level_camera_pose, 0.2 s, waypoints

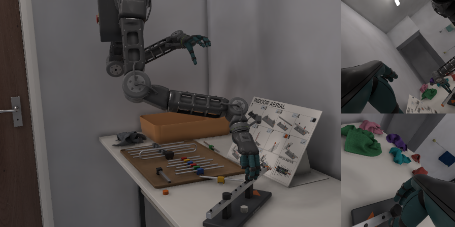R 244 479 1328, -1 100 -2, 15 -2 -99, 36, tips 15 21 124, 24 72 125, 7 72 125, -10 41 66. L 130 120 1973, 34 71 -62, -34 70 62, 96, tips 15 12 123, 21 -106 124, 4 -106 125, -13 -107 122. Base. Camera 579, -1 20 98, 100 4 0
R561620582499600498515498401036t500500500i500500500m500500500r500500500 L533530743534571438466570562096t500500500i500500500m500500500r500500500 B500500500

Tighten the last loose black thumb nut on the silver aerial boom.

R561620582500600499560499420036 L533530743534571439466570562096
